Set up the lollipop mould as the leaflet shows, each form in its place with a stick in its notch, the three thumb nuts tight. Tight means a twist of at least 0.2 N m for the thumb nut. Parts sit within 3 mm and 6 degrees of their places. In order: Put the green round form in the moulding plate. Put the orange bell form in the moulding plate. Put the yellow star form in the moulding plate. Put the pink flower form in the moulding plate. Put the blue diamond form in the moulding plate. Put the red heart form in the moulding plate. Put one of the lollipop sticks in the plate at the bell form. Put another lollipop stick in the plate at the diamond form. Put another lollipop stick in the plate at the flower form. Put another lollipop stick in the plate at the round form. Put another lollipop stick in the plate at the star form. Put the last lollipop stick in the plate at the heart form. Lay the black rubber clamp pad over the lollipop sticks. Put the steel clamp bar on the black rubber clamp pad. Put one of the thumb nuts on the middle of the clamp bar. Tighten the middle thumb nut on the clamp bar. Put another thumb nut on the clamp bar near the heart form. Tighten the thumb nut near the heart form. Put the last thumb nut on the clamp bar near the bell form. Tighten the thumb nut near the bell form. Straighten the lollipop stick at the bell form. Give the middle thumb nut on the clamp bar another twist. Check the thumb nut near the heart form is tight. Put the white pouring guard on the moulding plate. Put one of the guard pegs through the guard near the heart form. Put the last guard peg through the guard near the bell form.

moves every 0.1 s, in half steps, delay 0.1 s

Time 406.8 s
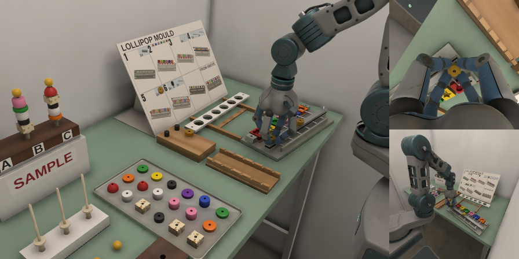C531 R562631459500600500427500569021t500481658i520500657m500520657r480500657e608519429

R500498500500580500500
R501498501500580500500
R501498501500580500500
R501498501500582500500
R501498501500582500500e496500493
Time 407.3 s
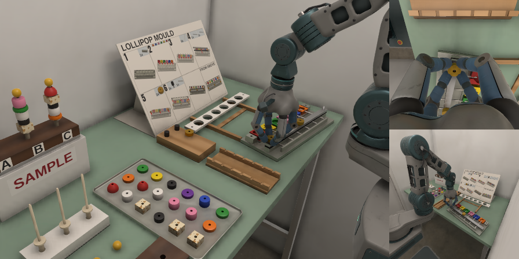C531 R562631459500600500494500600021t500481658i520500657m500520657r480500657e606519426

R501498501501580499500
R501498501501580499500
R503498500500580500500
R503498500500580500500
R503498500500580500500
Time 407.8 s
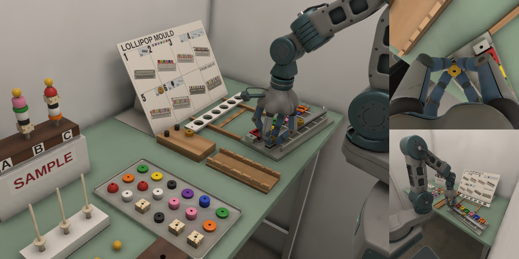C531 R562632459500600500569500572021t500481658i520500657m500520657r480500657e603519423

R503498500501580499500
R503498500501580499500
R503498500500578500500
R503498500500570500500
R503498500500558500500
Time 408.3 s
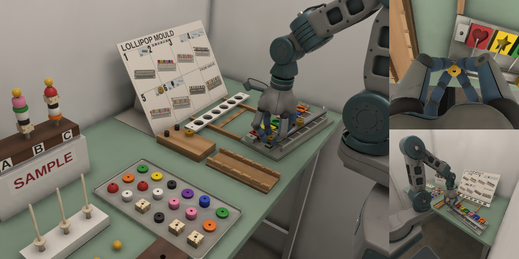C531 R562632459500600500600500509021t500481658i520500657m500520657r480500657e599519419

R501498499500544500500
R501498499501532499500
R503498500501518499500
hold
hold
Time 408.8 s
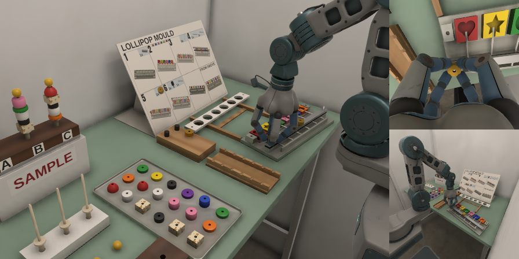C531 R562632459500600500599500483021t500481658i520500657m500520657r480500657e598519418

Rt500507497i491500496m500491496r509500496
Rt500502499i497500499m500497499r503500499
Rt500499500i501500500m500501500r499500500
Rt500497500i503500500m500503500r497500500
R501498499t500495500i505500500m500505500r495500500
Rt500492500i508500500m500507500r492500500
Rt500493499i506500500m500505500r495500500
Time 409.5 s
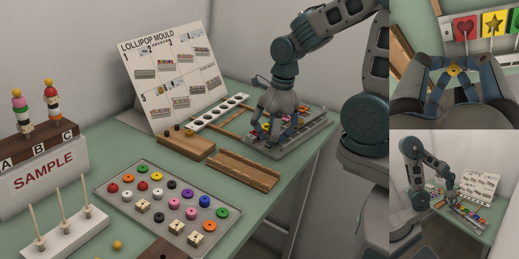C531 R562631459500600500599500483029t500476658i523500658m500524657r476500657e598519418

Rt500497499i503500500
hold
Rt500501500
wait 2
R500500500500480500500
R500500500500460500500e511500512
R501500501500446500500
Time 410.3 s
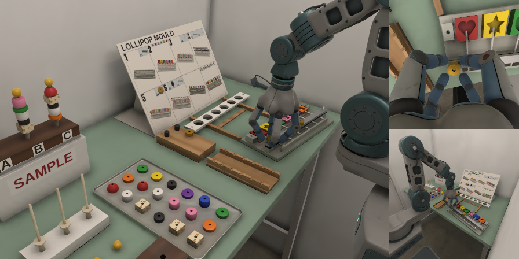C531 R562631459500600500600500494037t500472657i528500658m500528657r472500657e599519419

R501500501500434500500
R500500500499420499500
R500498500499410499500
R500500500499402501500
R500500500499394501500
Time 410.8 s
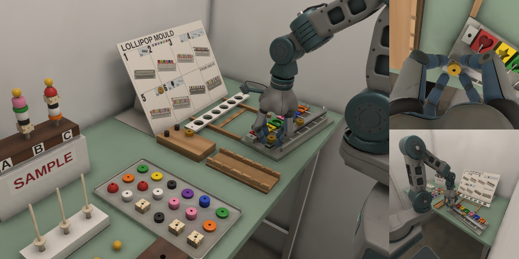C531 R562631459501600500580499560037t500472657i528500658m500528657r472500657e602519422

R500500500500390500500
R500500500500390500500
R500500500500392500500
R500500500500390500500
R500500500500390500500
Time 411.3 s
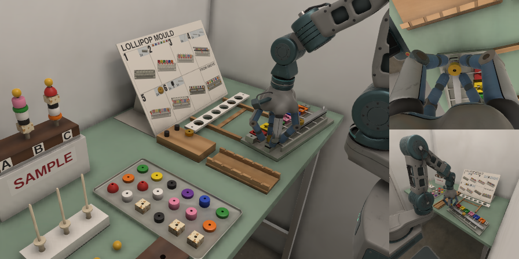C531 R562631459500600500491500600037t500472657i528500658m500528657r472500657e606519426

R500500500500390500500
R500500500499390499500
R499500501499390499500
R499500501500390500500
R501500499500390500500
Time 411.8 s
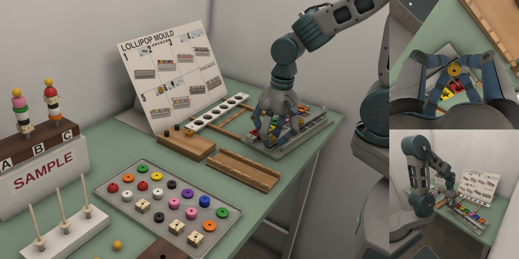C531 R562631459500600500415500552037t500472657i528500658m500528657r472500657e608519429

R501498499500392500500
R500498500500392500500
R500500500500390500500
R500500500500390500500
R499500501500390500500
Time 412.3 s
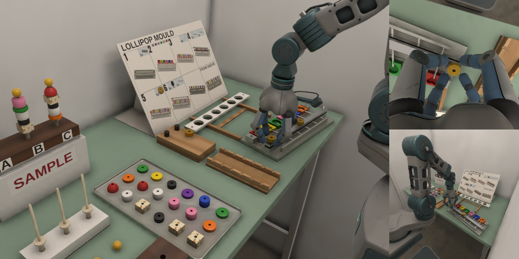C531 R562631459500600500416500446037t500472657i528500658m500528657r472500657e611520432

R500500500500390500500
R500500500500392500500
R500500500500396500500
R500500500500408500500
R500500500500424500500
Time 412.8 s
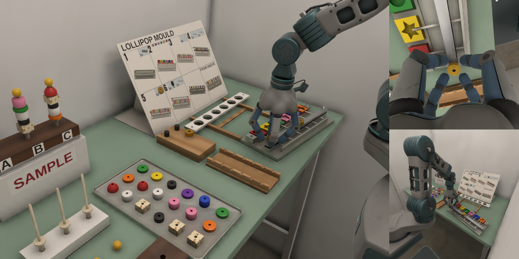C531 R562631459500600500499500400037t500472657i528500658m500528657r472500657e612521434

R500500500500446500500
R500500500500464500500
R500500500500482500500
hold
hold
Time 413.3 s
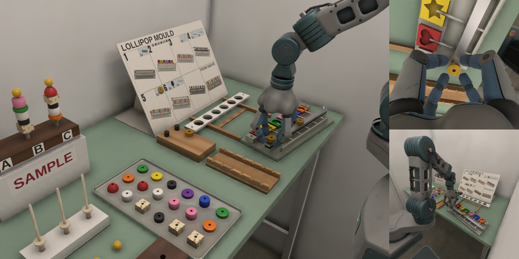C531 R562631459500600500536500407037t500472657i528500658m500528657r472500657e612521434

Rt500504500i495500500m500495500r505500500
hold
Rt500504500i495500500r505500500
Rt500504500i495500500m500495500r505500500
Rt500504500i495500500m500495500r505500500
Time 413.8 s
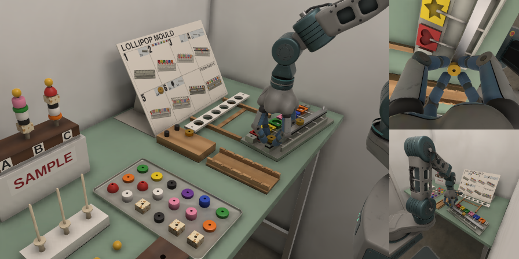C531 R562631459500600500536500407027t500477657i523500658m500523657r477500658e612521434

Rt500504500i495500500m500495500r505500500
Rt500501500i497500499m500498499r502500499
Rt500503498i493500496m500494496r507500496
Rt500506496i488500494m500489494r512500494
Rt500508496i487500493m500488494r513500493
Rt500507497r512500494
R500500500500504500500
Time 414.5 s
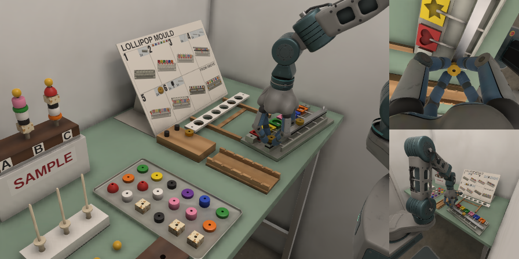C531 R562631459500600500536500407023t500479657i520500657m500520657r479500657e612521435

R500498500500520500500
R500498500500536500500
R500498500500554500500
R500498500500566500500
R500498500500574500500
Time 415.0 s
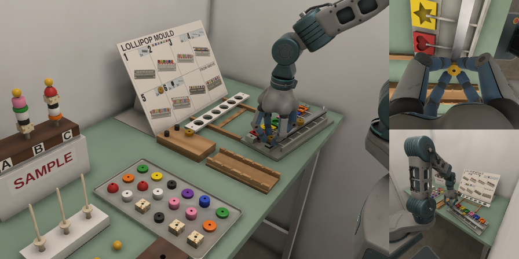C531 R562631459500600500511500401022t500479657i520500657m500520657r479500657e612521434

R500498500500578500500e501500499
R500498500500580500500
R500498500500580500500
R500498500500580500500
R500498500500580500500
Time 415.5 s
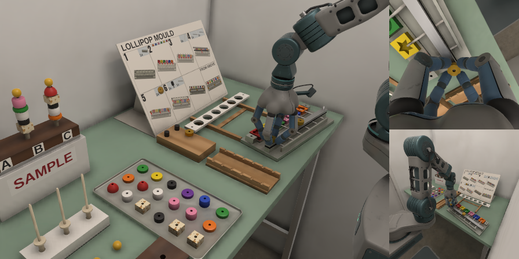C531 R562631459500600500437500422022t500479657i520500657m500520657r479500657e611520433

R500498500500580500500
R500498500500580500500
R500498500500580500500
R500498500500580500500
R500498500499580499500
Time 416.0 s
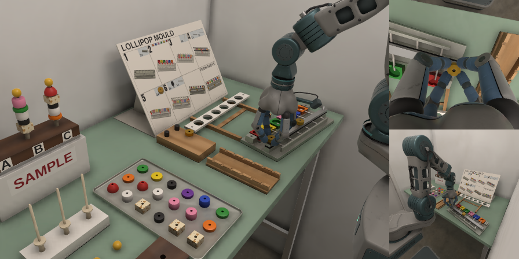C531 R562631459499600500402500478022t500479657i520500657m500520657r479500657e610520431

R501498501499580499500
R500498500500580500500
R501498499500582500500
R501498499500582500500e499498496
R501498499500580500500
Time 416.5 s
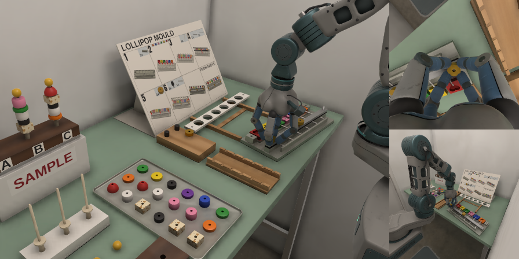C531 R562631459500600500418500558022t500479657i520500657m500520657r479500657e608519429

R501498499500580500500
R501498499500580500500
R501498499500580500500
R501498499500580500500
R501498499500580500500
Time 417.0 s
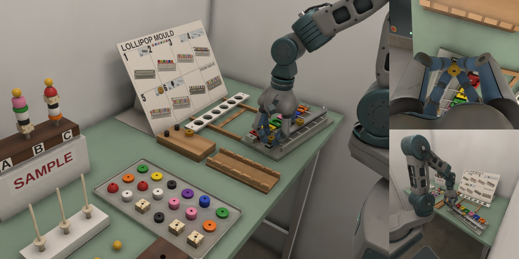C531 R562632459500600500472500596022t500479657i521500657m500520657r479500657e607519427

R501498499500580500500
R501498499500580500500
R501498499500580500500
R501498499500580500500
R501498499500580500500
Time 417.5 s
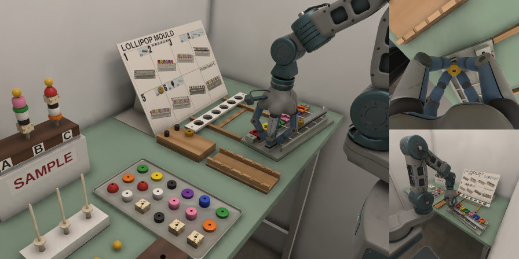C531 R562632459500600500551500586022t500479657i521500657m500520657r480500657e603519423

R501498499500580500500
R501498499500580500500
R501498499500580500500
R500498500500578500500e493500493
R500498500499570499500
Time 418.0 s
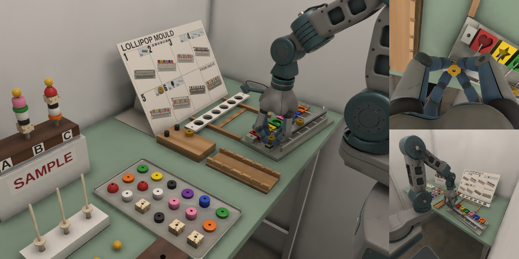C531 R562632459500600500594500535022t500479657i521500657m500520657r480500657e601519420

R501498499500558500500
R501498499500544500500
R501496499500532500500
R501498499500518500500
hold
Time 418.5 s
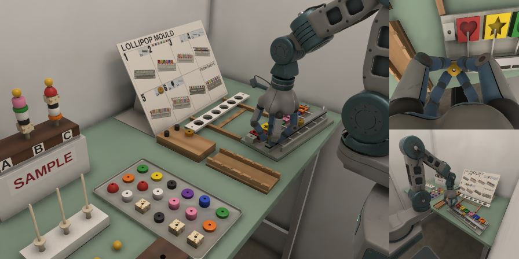C531 R562632459500600500599500485022t500479657i521500657m500520657r480500657e599519419

hold
Rt500505498i491500496m500492497r509500496
Rt500502499i497500499m500497499r503500499
Rt500499500i501500500m500501500r499500500
Rt500497500i503500500m500503500r497500500
R500498500t500495500i505500500m500505500r495500500
hold
Rt500498500m500504500r496500500
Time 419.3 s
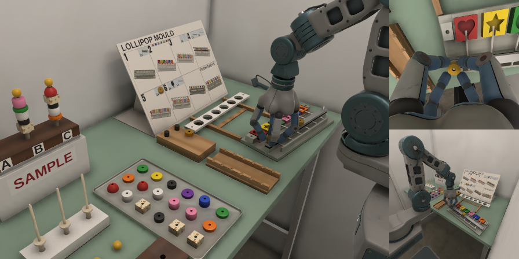C531 R562631459500600500599500484030t500475657i525500658m500524657r476500657e599519419

Rt500499500i502500500
Rm500502500r498500500
Rt500499500
Ri501500500
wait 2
R500500500500480500500
R500500500500460500500
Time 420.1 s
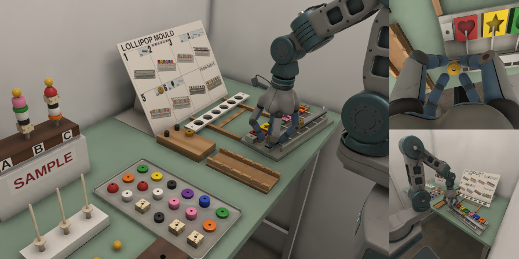C531 R562631459500600500599500489036t500472657i528500658m500527657r472500657e599519419

R500500500500444500500
R501500501500434500500
R501500501500422500500
R500500500500412500500
R500500500500400500500
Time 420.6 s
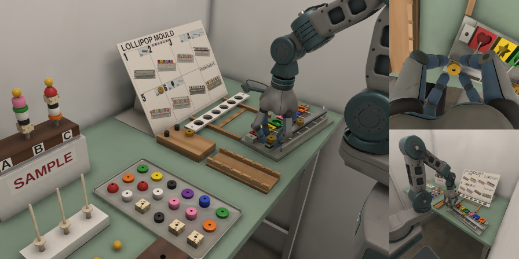C531 R562631459500600500589500545036t500472657i528500658m500527657r472500657e601519421

R500500500500394500500
R500500500500392500500
R500498500500390500500e519502521
R500498500500390500500
R501500501500390500500
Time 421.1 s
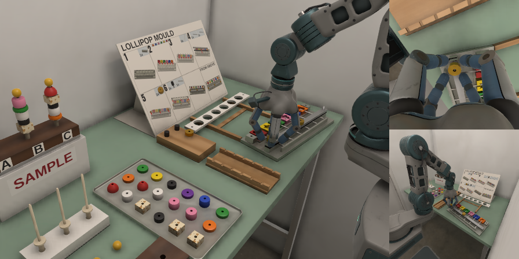C531 R562631459500600500511500599036t500472657i528500658m500527657r472500657e605519425

R500500500500390500500
R500500500500390500500
R500500500499390499500
R499500499499390499500
R499500499500390500500
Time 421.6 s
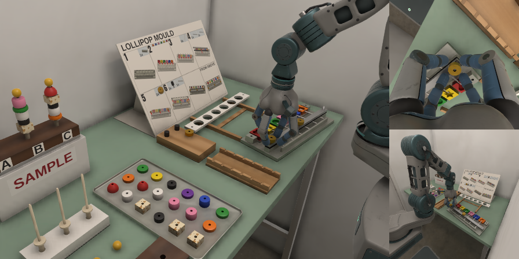C531 R562631459500600500415500552036t500472657i528500658m500527657r472500657e609519429

R500500500500390500500
R501500501500390500500
R500500500500390500500
R500500500500390500500
R500500500500390500500
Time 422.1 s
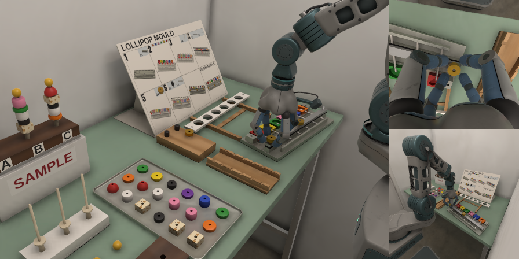C531 R562631459500600500411500454036t500472657i528500658m500527657r472500657e611520432

R500500500500392500500
R500500500500392500500
R499500501500392500500
R500500500500396500500
R500500500500408500500
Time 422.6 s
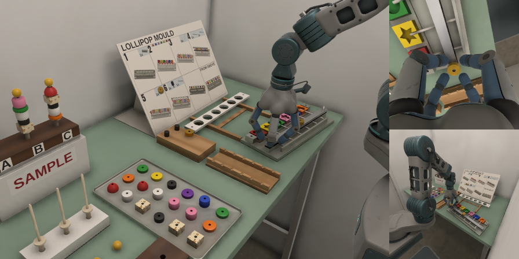C531 R562631459500600500481500402036t500472657i528500658m500527657r472500657e612520434

R500500500500422500500
R500500500500444500500
R500498500500466500500
R500498500500484500500
hold
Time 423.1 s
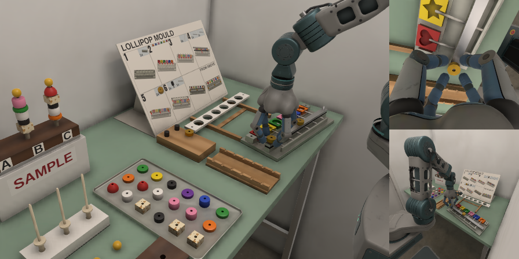C531 R562631459500600500536500407036t500472657i528500658m500527657r472500657e613521435

hold
Rt500504500i495500500m500496500r505500500
hold
Rt500504500i495500500m500496500
Rt500504500i494500500m500496500r505500500
Rt500504500i494500500m500496500r505500500
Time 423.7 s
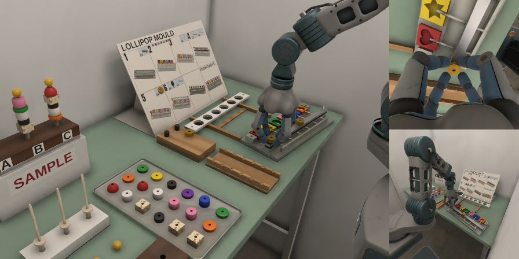C531 R562631459500600500536500407028t500477657i523500658m500524657r477500657e613521435

Rt500504500i494500500m500496500r505500500
Rt500499500i499500499m500496500r501500500
Rt500501500i497500499m500499500r502500499
Rt500507497i487500494m500491496r511500495
Rt500514494i478500489m500482490r521500489
Rt500517491i472500484m500476486r526500485
hold
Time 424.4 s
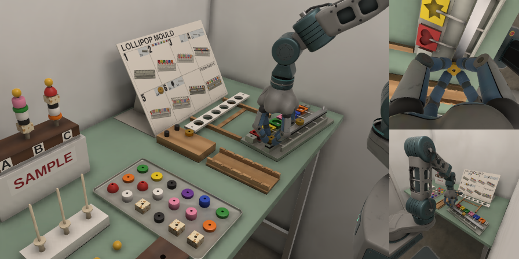C531 R562631459500600500536500407019t500481657i519500658m500519657r481500657e613521435

R500500500
Rt500515492
hold
R500500500500502500500
R500500500500518500500
R500500500500538500500
R500500500501554501500
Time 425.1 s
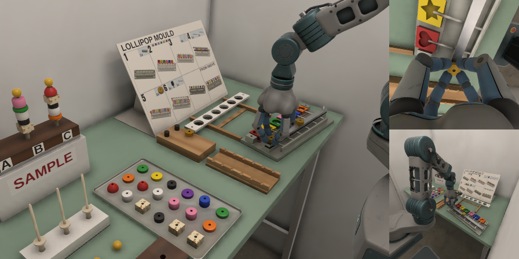C531 R562631459500600500527500404019t500481657i519500658m500519657r481500657e612521435

R500500500501564501500
R500500500500570500500
R500500500500570500500
R500500500500570500500
R500500500500570500500
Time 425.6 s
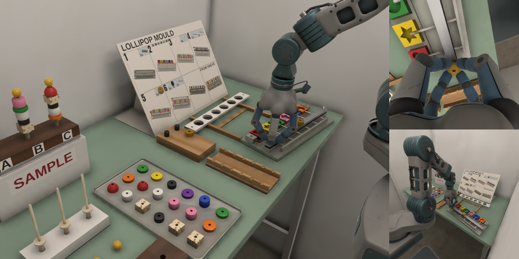C531 R562631459500600500461500408019t500481656i519500658m500519657r481500657e612520433

R500500500500570500500
R500500500500568500500
R500500500500564500500e500500503
R500500500500560500500
R501498501500552500500
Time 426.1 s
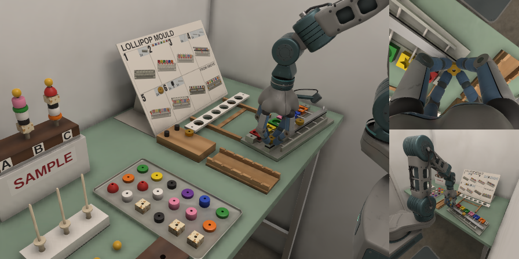C531 R562631459500600500415500448019t500481656i519500658m500519657r481500657e611520433

R500498500500540500500
R500500500500522500500
hold
hold
R500498500500518500500
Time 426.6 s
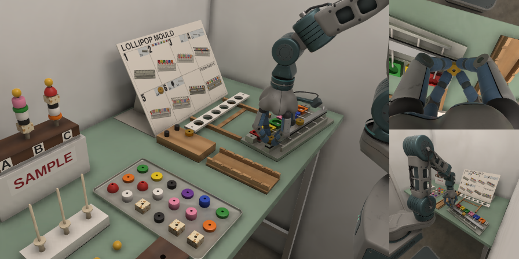C531 R562631459500600500406500465019t500481656i519500658m500519657r481500657e611520432

R500498500500538500500
R500500500500556500500
R500500500500564500500
R501498501500568500500
R501498501500568500500
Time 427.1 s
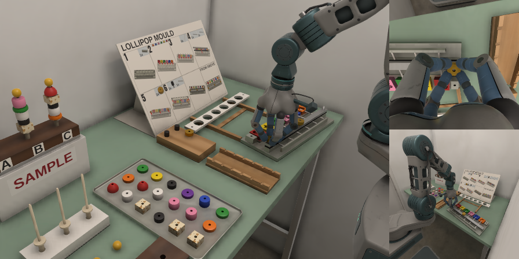C531 R562631459500600500401500514019t500481656i519500658m500519657r481500657e610520431

R501500501500566500500
R501498499500562500500
R501498499500550500500
R503498500500538500500
R503498500500522500500
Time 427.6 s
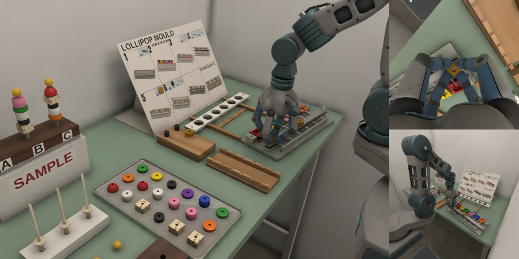C531 R562631459500600500419500558019t500481656i519500658m500519657r481500657e609519430

hold
hold
R503498500500518500500
R503498500500538500500
R503498500499554499500
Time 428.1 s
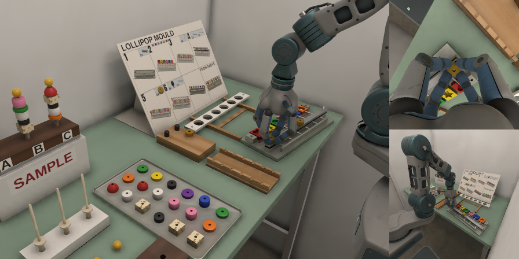C531 R562631459499600500432500573019t500481656i519500658m500519657r481500657e608519429

R501498499499564499500
R501498499501570499500
R503498500501570499500
R501498499500564500500
R501498499500560500500
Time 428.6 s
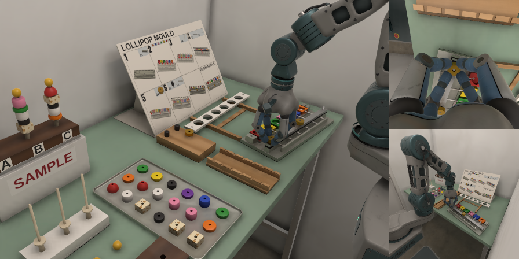C531 R562631459500600500481500598019t500481656i519500658m500519657r481500657e606519427

R501498499500550500500
R501498499500538500500
R501498499500522500500
hold
hold
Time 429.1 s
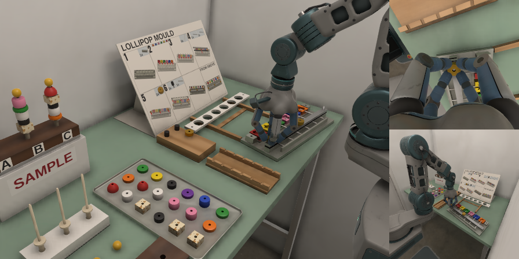C531 R562631459500600500517500599019t500481656i519500658m500519657r481500657e605519425

R501498499500518500500
R501498499500536500500
R501498499499548499500
R501498499499556499500
R501498499500558500500
